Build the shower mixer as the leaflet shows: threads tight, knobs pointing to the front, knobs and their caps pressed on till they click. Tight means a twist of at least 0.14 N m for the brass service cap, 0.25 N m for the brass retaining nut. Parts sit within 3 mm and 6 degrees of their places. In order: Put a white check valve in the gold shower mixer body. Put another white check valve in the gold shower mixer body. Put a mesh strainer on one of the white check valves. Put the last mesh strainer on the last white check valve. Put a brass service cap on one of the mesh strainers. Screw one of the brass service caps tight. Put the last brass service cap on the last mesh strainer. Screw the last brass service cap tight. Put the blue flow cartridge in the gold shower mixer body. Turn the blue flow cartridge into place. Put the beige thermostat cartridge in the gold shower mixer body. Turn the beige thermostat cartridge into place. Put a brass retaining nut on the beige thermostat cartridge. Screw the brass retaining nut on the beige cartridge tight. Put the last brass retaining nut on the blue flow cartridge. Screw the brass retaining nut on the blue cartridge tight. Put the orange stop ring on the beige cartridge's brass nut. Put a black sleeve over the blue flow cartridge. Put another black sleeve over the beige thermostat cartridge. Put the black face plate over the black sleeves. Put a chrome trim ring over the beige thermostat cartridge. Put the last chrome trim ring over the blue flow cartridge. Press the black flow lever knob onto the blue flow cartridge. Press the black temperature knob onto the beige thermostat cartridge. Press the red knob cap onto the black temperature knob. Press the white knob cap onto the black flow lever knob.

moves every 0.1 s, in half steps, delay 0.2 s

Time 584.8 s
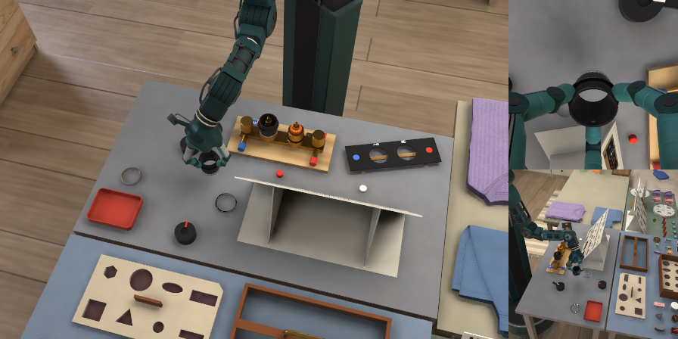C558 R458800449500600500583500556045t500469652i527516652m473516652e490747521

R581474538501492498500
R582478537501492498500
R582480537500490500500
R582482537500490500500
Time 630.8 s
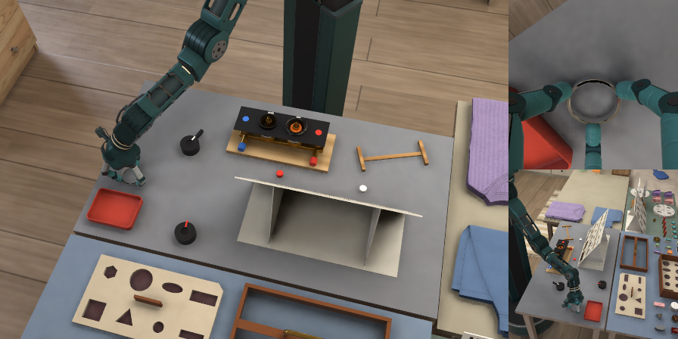C558 R397824451500600500596500527054t500466652i531518652m470518652e457748502

hold
R500496500
R500486500e499482497
R500468500e499462497
R498450499e499452497
R502442501e504458502
R502444501e504458502
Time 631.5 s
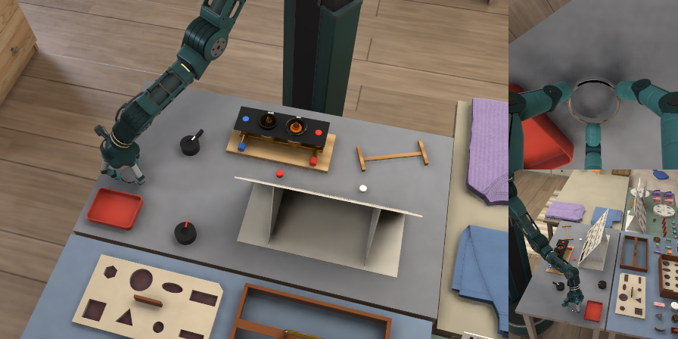C558 R397821450500600500596500527054t500466652i531518652m470518652e457744502

R500452500e500454500
R500456500e499454497
R500456500e499454497
R500464500e497450496
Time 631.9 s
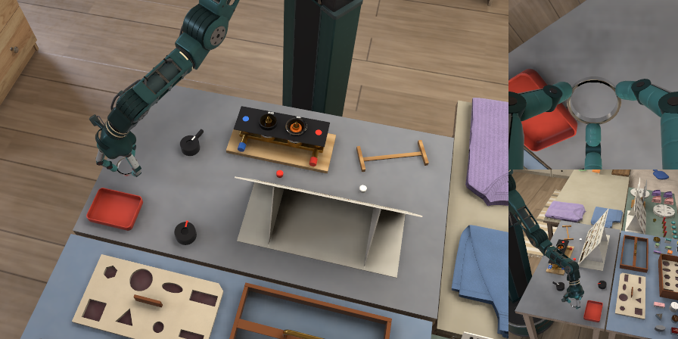C558 R397810450500600500596500527054t500466652i531518652m470518652e458735503

R499482502e496462496
R499494502
R500500500
hold
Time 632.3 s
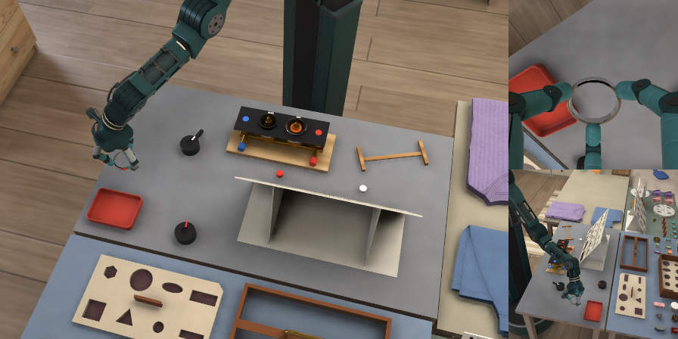C558 R397803450500600500596500527054t500466652i531518652m470518652e457726502

hold
R511496501
R522496504
R544494511
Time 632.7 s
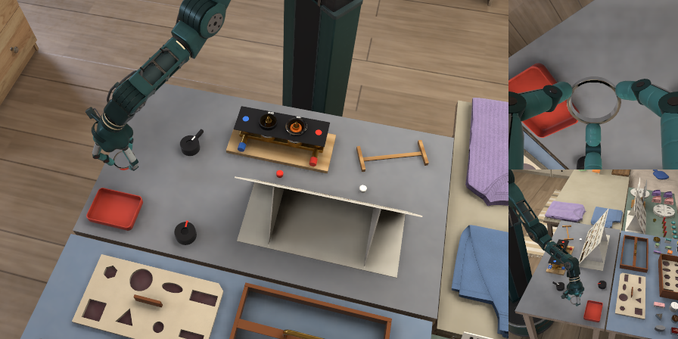C558 R397803450500600500596500527054t500466652i531518652m470518652e457726502

R558492513
R572492518
R574492521
R575490520
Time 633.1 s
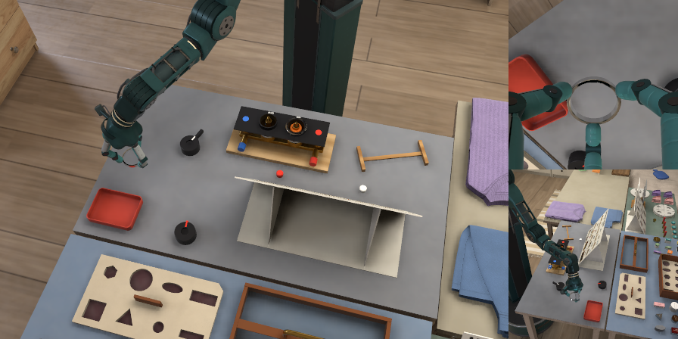C558 R405802452500600499596501527054t500466652i531518652m470518652e464733507

R573490519
R573490519
R576492518
R575492515
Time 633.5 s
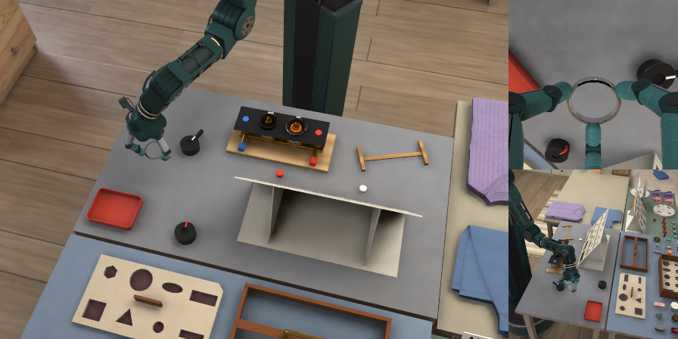C558 R421800456499600499596501527054t500466652i531518652m470518652e476742516

R572492516
R573492519
R572494521
R574492521
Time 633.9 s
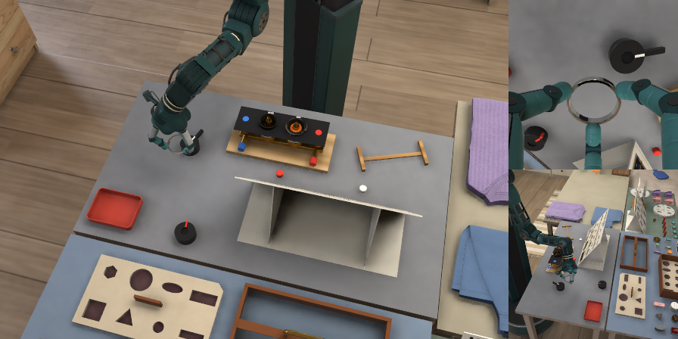C558 R436798460499600499596501527054t500466652i531518652m470518652e485746523

R575492520
R575494520
R572498521
R573498523501498498500
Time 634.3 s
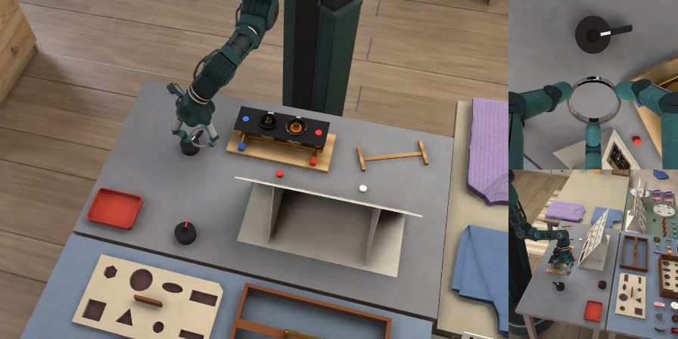C558 R452796464499600499596501527054t500466652i531518652m470517652e492749531

R574498526i493495498m507494498
R574498526i493495498m507494498
R572500525i493495498m507494498
R572498525501498498500i493495498m507494498
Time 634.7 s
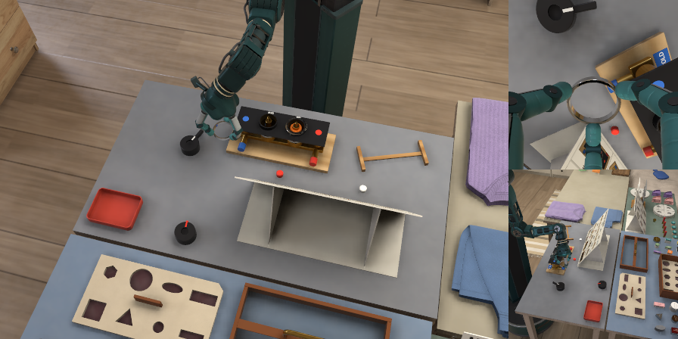C558 R467796469499600499596501528054t500466652i531518652m470517652e496750538

R572498527i493495498m507494498
R572498527i493495498m507494497
R567500527i493495498m507494497
R557510524i493495498m507494497
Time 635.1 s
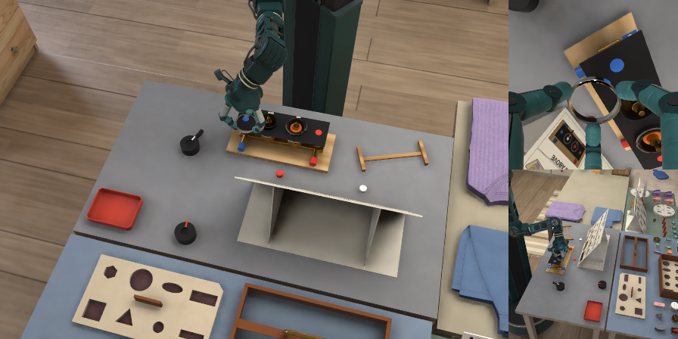C558 R482795475499600500596501529054t500466652i531518652m470518652e498750545

R544518520i493495498m507494498
R525524513i493495498m507494498
R511524505i493495498m507494498
R502516501i493495498m507494498
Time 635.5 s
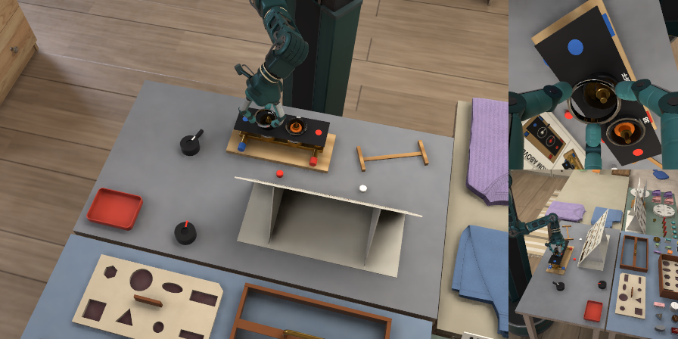C558 R494797480499600499596501529054t500466652i531518652m470517652e497750549

Ri493495498m507494498
Ri493495498m507494498
Ri493495498m507494498
Ri493495498m507494498
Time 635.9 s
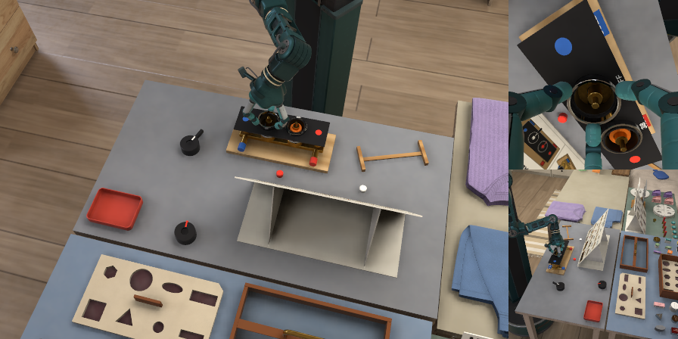C558 R496800481500600500596500529054t500466652i531518652m470518652e497750550

Ri493495498m507494498
R499500502i493495498m507494498
R499502502i493495498m507494498
R499504502i493495498m507494498
R500506500i493495498m507494498
R500506500i493495498m507494498
R500506500i493495498m507494498
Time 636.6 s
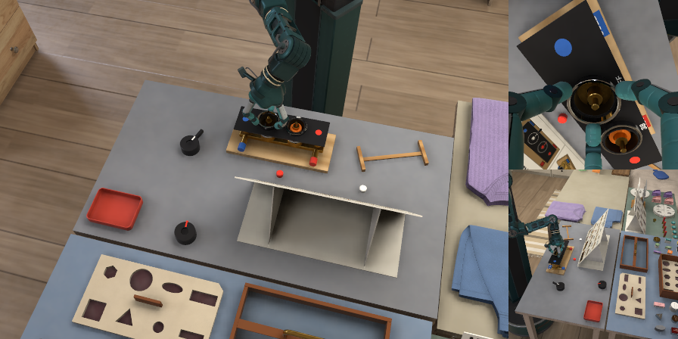C558 R495801481500600500596500529054t500466652i531518652m470518652e497750550

R500506500i493495498m507494498
R500506500i493495498m507494498
R500506500i493495498m507494498
R500506500i493495498m507494498
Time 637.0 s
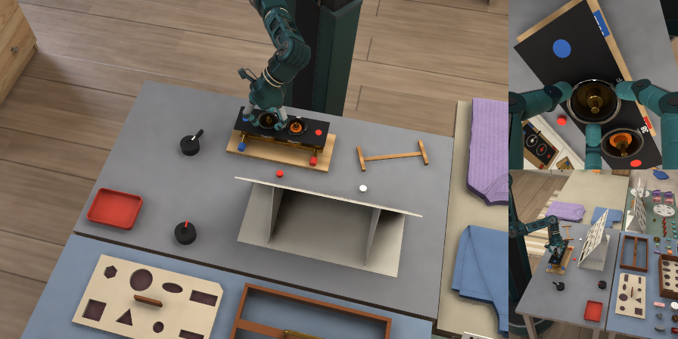C558 R495802481500600500596500529054t500466652i531518652m470518652e497750550

R500506500i493495498m507494498
R500506500i493495498m507494498
R498506499i493495498m507494498
R500500500i493495498m507494498
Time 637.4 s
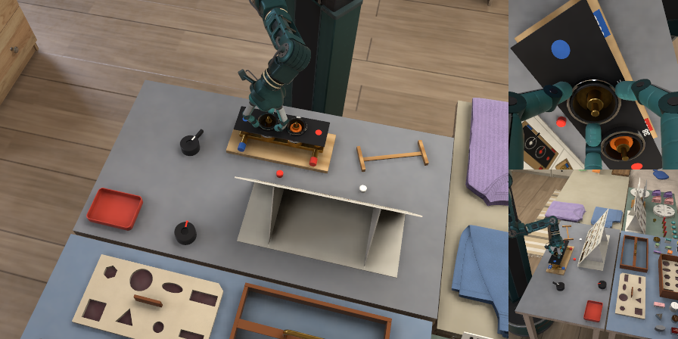C558 R495803481500600500596500529054t500466652i531518652m470518652e497750550

Ri493495498m507494498
Ri493495498m507494498
Ri493495498m507494498
Ri493495498m507494498
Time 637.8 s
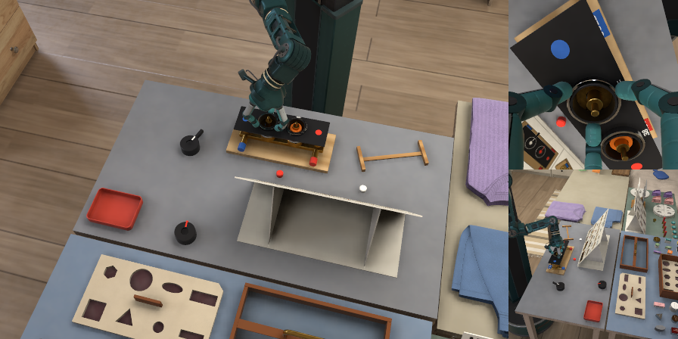C558 R495803481500600500596500529054t500466652i531518652m470518652e497750550

Ri493495498m507494498
Rt500504499i496497499m504496499
Rt500501500i499499500m501499500
Rt500499500i501500500m499500500
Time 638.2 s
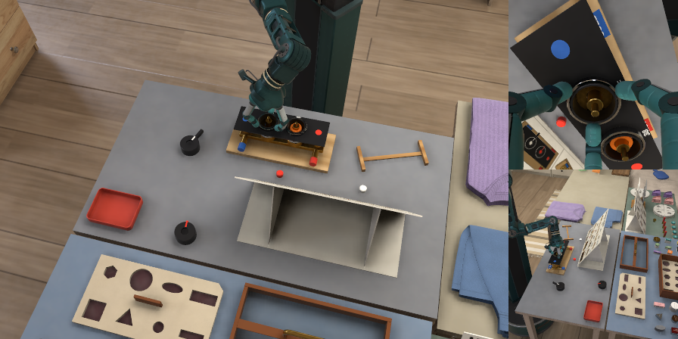C558 R495803481500600500596500529054t500466652i531518652m469518652e497750550

Rt500498500i501501500m499501500
Rt500498500i502501500m498501500
Rt500497500i502501500m498501500
Rt500497500i504502500m496502500
Rt500497500i504502500m496502500
Ri504502500m496502500
hold
Ri502501500
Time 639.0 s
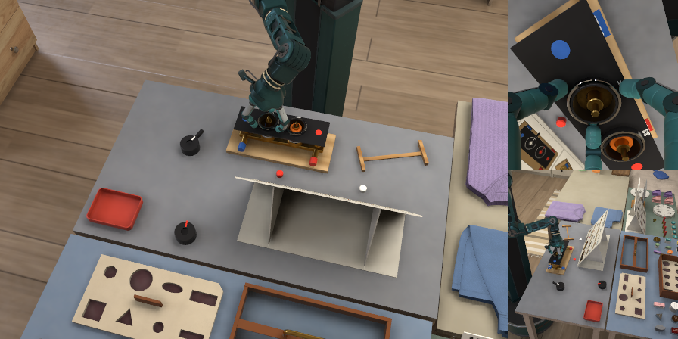C558 R495803481500600500596500529064t500460652i535520652m465520652e497750550

Ri501500500m501500500
Ri499500500
Ri498499500
Rm501499500
R500498500i498499500
R500488500500498500500i498499500m501499500
R498476499t500499500
R491460500502496501500i500500501m500500501
R477454497502492501500m499500500
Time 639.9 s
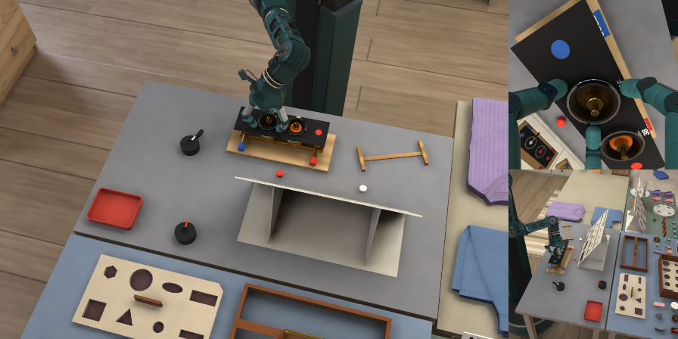C558 R495802481500600500596500529065t500460652i535520652m465520652e497750550

R452470494500488500500i501500500
R428490491500488500500
R418500490500488500500
R417504488499486502500
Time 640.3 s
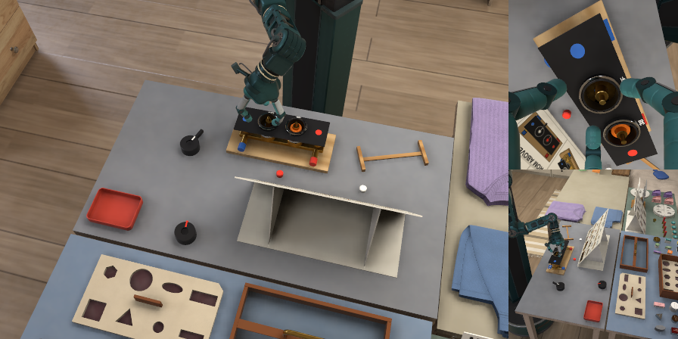C558 R490795480500600500594500535065t500459652i536521653m464521652e497750550

R418510486499486502500
R419516488499488502500t500499500
R419522491499490502500
R419528491499490502500
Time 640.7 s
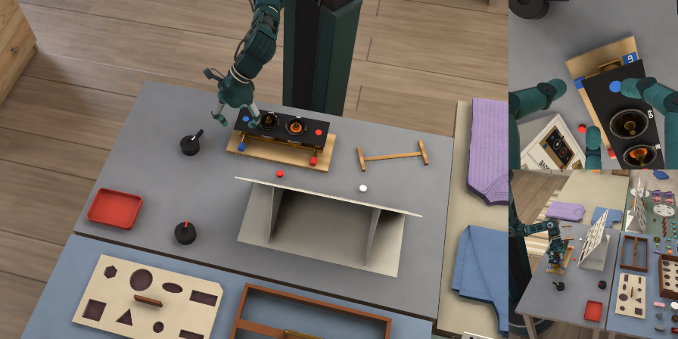C558 R473796478500600501590499543066t500459652i536521652m464521652e498750549

R419530491500490500500
R422530495500490500500i501501500m499501500
R422530495499490502500
R428534493499492502500
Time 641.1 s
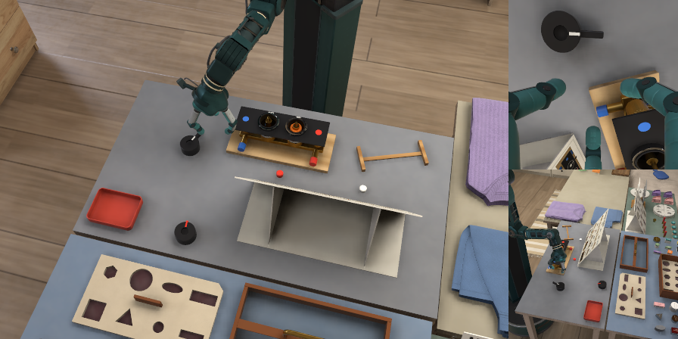C558 R456801476501600501587499550066t500458652i536521652m464521652e497750545

R439542492499494502500
R455550496
R474544498
R490532502
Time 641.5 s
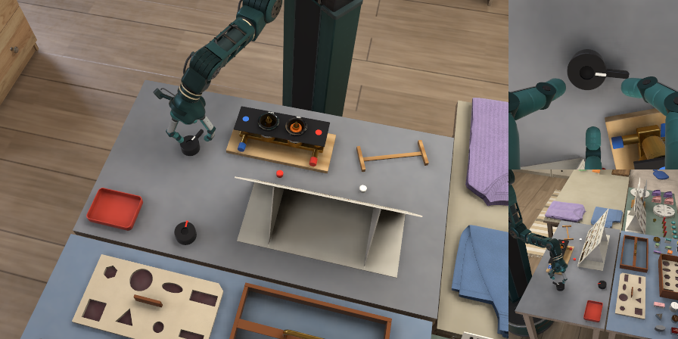C558 R442808474501600501584499555068t500458652i537521652m463521652e492750539

R499516502
hold
hold
hold
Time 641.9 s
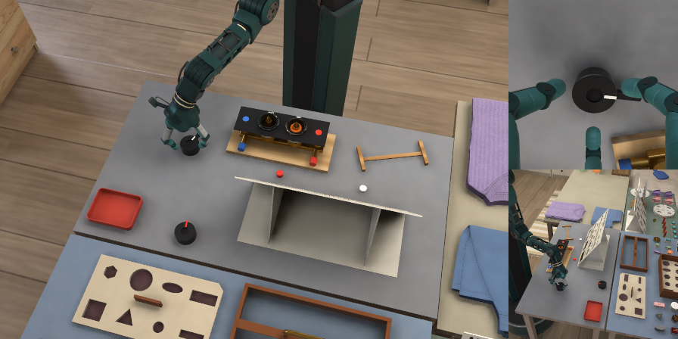C558 R438815474500600501583499555068t500458652i537521652m463521652e491750537

hold
R499504502
R499508502
R499512502
R500512500
